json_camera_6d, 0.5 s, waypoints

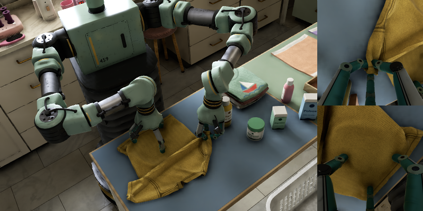R -22 118 1123, 12 71 70, -53 -55 65, 115, tips 0 -66 147, 56 33 147, -56 33 146. L 174 108 1097, 1 76 65, -81 38 -44, 4, tips 0 11 144, 7 -5 142, -9 -4 143. Base. Camera 1704, -12 -71 -70
{"right": {"position": [-0.022, 0.118, 1.123], "rotation": [-0.841, 0.447, -0.306, -0.528, -0.551, 0.646], "gripper": 0.115, "thumb": [0.000, -0.066, 0.147], "index": [0.056, 0.033, 0.147], "middle": [-0.056, 0.033, 0.146]}, "left": {"position": [0.174, 0.108, 1.097], "rotation": [0.583, 0.523, -0.621, -0.812, 0.382, -0.441], "gripper": 0.004, "thumb": [0.000, 0.011, 0.144], "index": [0.007, -0.005, 0.142], "middle": [-0.009, -0.004, 0.143]}, "base": [0.000, 0.000, 0.000]}

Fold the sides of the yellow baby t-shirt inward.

{"right": {"position": [-0.027, 0.116, 1.132], "rotation": [-0.840, 0.447, -0.307, -0.529, -0.550, 0.646], "gripper": 0.115, "thumb": [0.000, -0.066, 0.147], "index": [0.056, 0.033, 0.147], "middle": [-0.057, 0.033, 0.147]}, "left": {"position": [0.172, 0.105, 1.100], "rotation": [0.583, 0.523, -0.621, -0.812, 0.382, -0.441], "gripper": 0.002, "thumb": [0.000, -0.004, 0.135], "index": [-0.010, 0.006, 0.130], "middle": [0.011, 0.006, 0.130]}, "base": [0.000, 0.000, 0.000]}
